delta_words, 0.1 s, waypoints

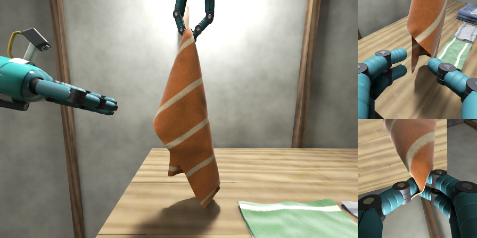R 33 -183 333, -9 94 33, -97 -15 17, 0, tips 0 -4 143, 12 6 145, -12 6 146. L -145 -1 243, 80 31 51, 54 0 -84, 26, tips 0 22 145, 12 -21 147, -12 -21 147. Base. Head 0 6. Camera 1108, 0 11 99, 100 0 0

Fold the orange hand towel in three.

R right 0t500507496i500493497m500493497 L away 1 ccw 1 open 1t500501500i500499500m500501500 B500500500 E500501
